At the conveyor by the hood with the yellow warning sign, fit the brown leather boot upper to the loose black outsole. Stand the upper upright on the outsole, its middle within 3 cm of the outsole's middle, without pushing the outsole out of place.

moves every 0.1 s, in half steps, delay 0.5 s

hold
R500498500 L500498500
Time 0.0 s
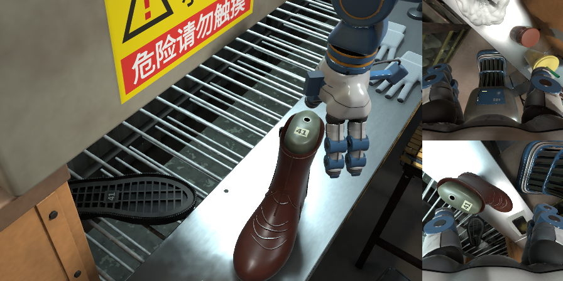C545 R542608360500600500514500401115t500428616i515570617m485570617e595516319 L442589213500600500486500599115t500572616i515429617m485429617e509509184

hold
Re501506496 Le503508500
Re503510491 Le504512498
Re501514490 Le507516498
Re502514489 L500496500e507516498
Re502518489 Le507520498
R500498500e501520487 Le507524498
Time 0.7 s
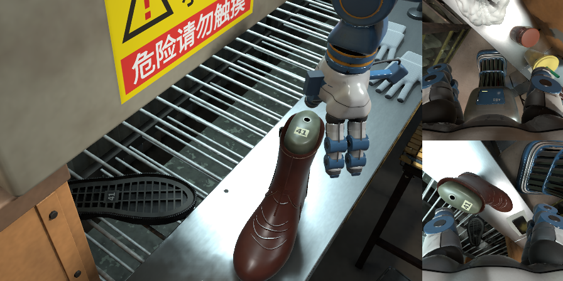C545 R542608360500600500514500401115t500428616i515570617m485570617e595516319 L442588213500600500486500599115t500572616i515429617m485429617e509509184

Re502524486 Le507528498
Re502526486 Le507530498
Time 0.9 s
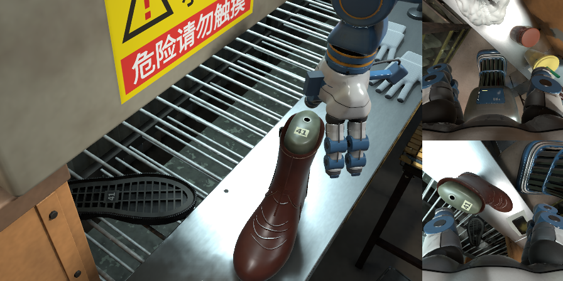C545 R542608360500600500514500401115t500428616i515570617m485570617e596517318 L442589213500600500486500599115t500572616i515429617m485429617e510511184

Re502528486 Le507532501
Re502530486 Le507534501
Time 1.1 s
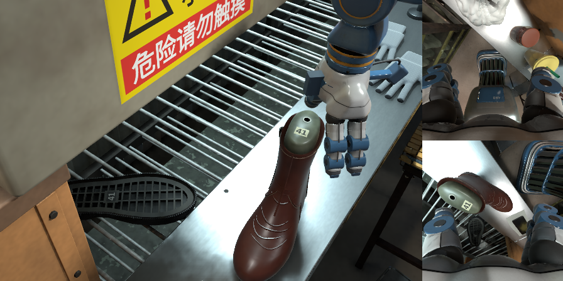C545 R542608360500600500514500401115t500428616i515570617m485570617e596519317 L442588212500600500486500599115t500572616i515429617m485429617e511513183

Re504532487 Le506536500
Re504532487 Le504536501
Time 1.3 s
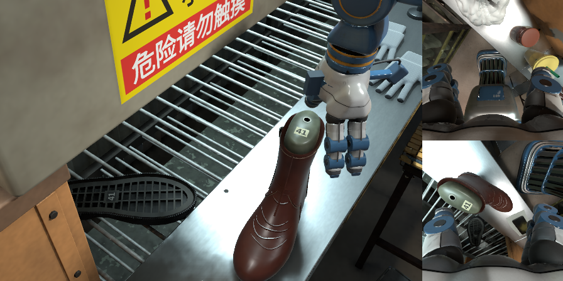C545 R542608360500600500514500401115t500428616i515570617m485570617e596521315 L442588213500600500486500599115t500572616i515429617m485429617e511515183

Re502532489 Le504536501
Re500532489 Le503536503
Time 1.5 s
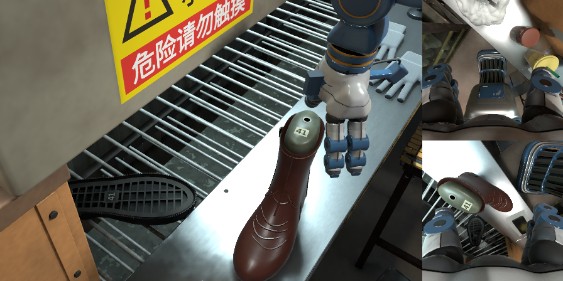C545 R542608360500600500514500401115t500428616i515570617m485570617e596524314 L442588213500600500486500599115t500572616i515429617m485429617e512518183

Re500532489 Le503538503
Re501534490 Le502540504
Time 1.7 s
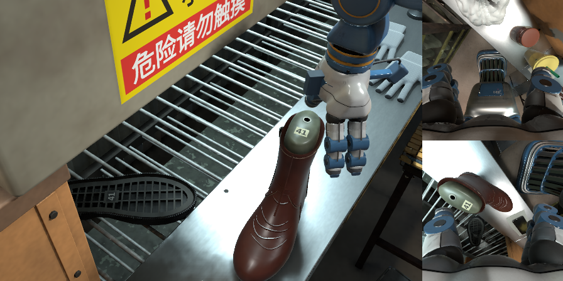C545 R542608360500600500514500401115t500428616i515570617m485570617e597527312 L442588212500600500486500599115t500572616i515429617m485429617e513522183

Re500534492 Le502540504
Re500534492 Le500540506
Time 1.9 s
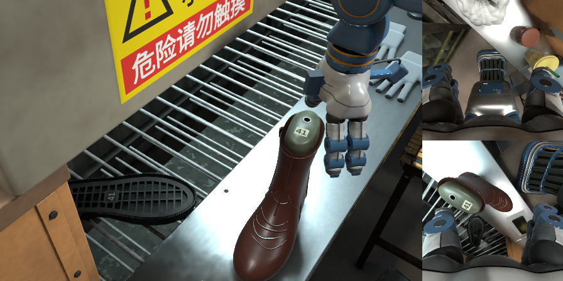C545 R542607360500600500514500401115t500428616i515570617m485570617e597530311 L442588212500600500486500599115t500572616i515429617m485429617e513526183

Re498534493 Le497542506
Re498534493 Le497544506
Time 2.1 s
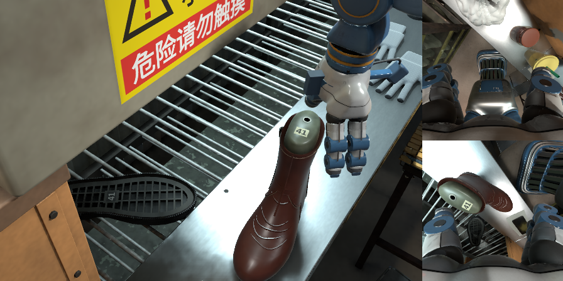C545 R542607360500600500514500401115t500428616i515570617m485570617e597534310 L442588213500600500486500599115t500572616i515429617m485429617e514530183

R500502500e497528494 L500502500e497538506
Re498522496 Le497530506
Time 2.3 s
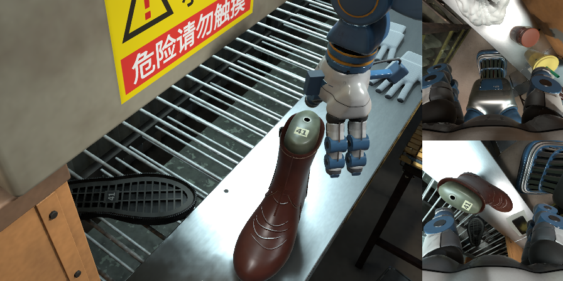C545 R542607360500600500514500401115t500428616i515570617m485570617e597538308 L442588213500600500486500599115t500572616i515429617m485429617e514535184

Re497516497 Le497524506
hold
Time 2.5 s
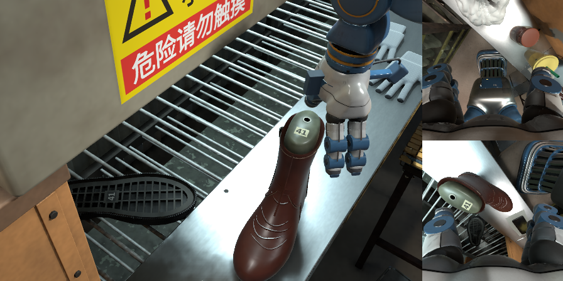C545 R542607360500600500514500401115t500428616i515570617m485570617e597541307 L442588213500600500486500599115t500572616i515429617m485429617e514539184

Re499510499 Le499514501
hold
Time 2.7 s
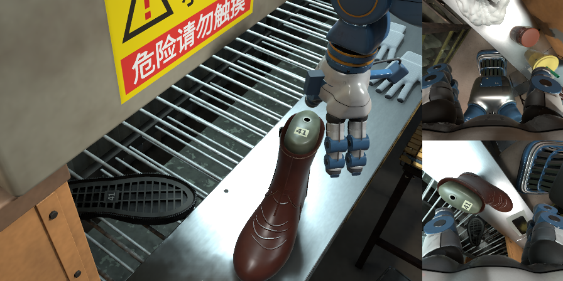C545 R542607360500600500514500401115t500428616i515570617m485570617e597545307 L442588212500600500486500599115t500572616i515429617m485429617e514544185

hold
hold
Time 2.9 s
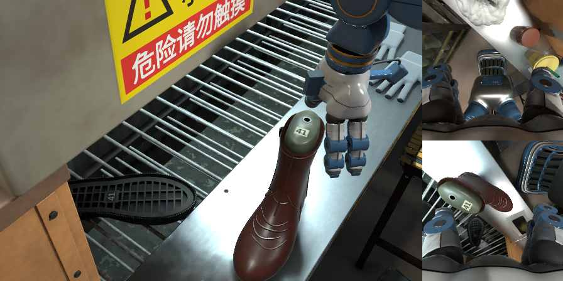C545 R542608360500600500514500401115t500428616i515570617m485570617e597548306 L442588212500600500486500599115t500572616i515429617m485429617e514547186

hold
R490504507497490500500i500499500m500499500
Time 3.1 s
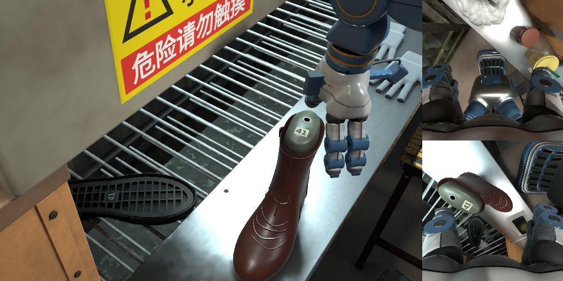C545 R542608360500600500514500401115t500428616i515570617m485570617e597549306 L442588213500600500486500599115t500572616i515429617m485429617e513549186

R479506516493480502500t500504500i500496500m500496500
R470510521493472502500t500505502i500496501m500496501
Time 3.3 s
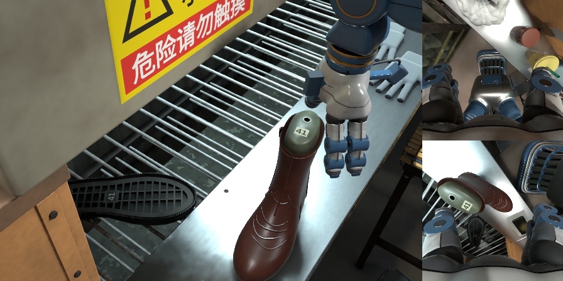C545 R542608360500600500514500401115t500428616i515570617m485570617e597550306 L442588212500600500486500599115t500572616i515429617m485429617e513550186

R468516520497468500500t500501500i500499500m500499500
R469522515500468497500t500502500i500499500m500499500
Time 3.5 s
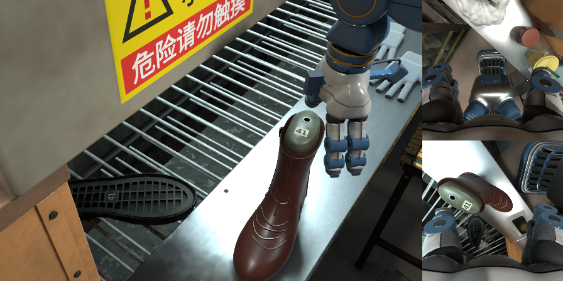C545 R542608360500600500514500401115t500428616i515570617m485570617e597550306 L442588213500600500486500599115t500572616i515429617m485429617e513550186

R471528508504468496500t500507503i500494502m500494502
R473534502510468493500t500501500i499500500m501500500
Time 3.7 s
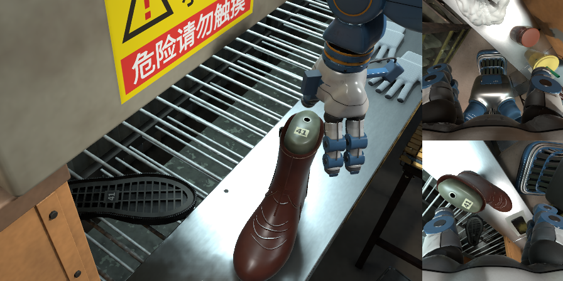C545 R541608361500600498519498402115t500428616i515570618m485570618e596550307 L442588212500600500486500599115t500572616i515429617m485429617e513550186

R479538499514472488500t500505501i500496501m500496501
R483540495518476487500t500509502i500493502m500493502
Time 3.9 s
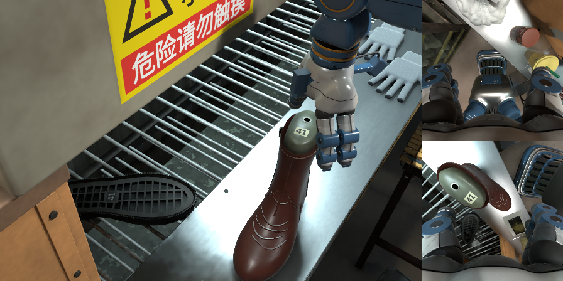C545 R537609364500600496530496405113t500432617i515567618m485567618e593552311 L442588213500600500486500599115t500572616i515429617m485429617e513550186

R486538492521480484500t500497498i500501499m500501499
R491536492523484481500t500498499i500501499m500501499
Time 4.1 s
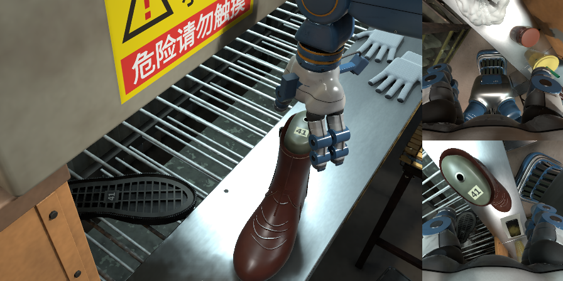C545 R534612365502600496541496409112t500432617i515566618m485566618e590553315 L442588213500600500486500599115t500572616i515429617m485429617e513550186

R491534492525486479500t500494497i500505498m500505498
R494530492525488479500
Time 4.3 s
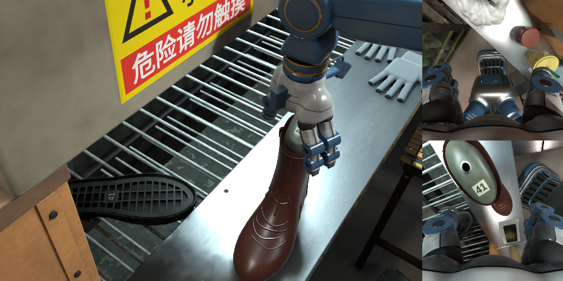C545 R531616365505600501552498415107t500435618i515565619m485565619e588553317 L442588213500600500486500599115t500572616i515429617m485429617e513550186

R497526492523492478500i500502499m500502499
R500524494522494477500
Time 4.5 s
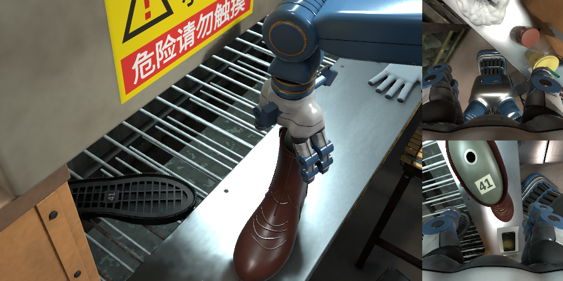C545 R529621365511599509559501419100t500439619i515561620m485561620e586552317 L442588213500600500486500599115t500572616i515429617m485429617e513550186

R498524496523494475500t500499500e426476483
R500520497523496475500e420480483
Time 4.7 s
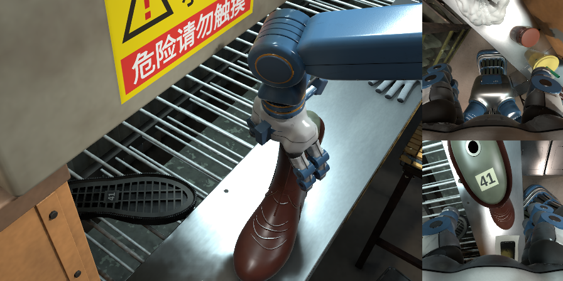C545 R528625364518597518564503423105t500436617i515563619m485563619e583550316 L442588213500600500486500599115t500572616i515429617m485429617e513550186

R503516497523498475500e436494498
R503512500523498475500
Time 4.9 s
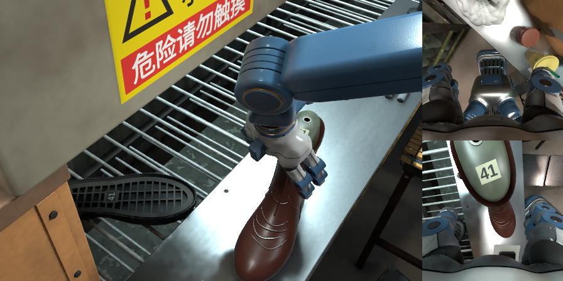C545 R527628363525593528567505426109t500434616i515565618m485565618e577547314 L442588213500600500486500599115t500572616i515429617m485429617e513550186

R503510503522498474500
R503510503522500474500
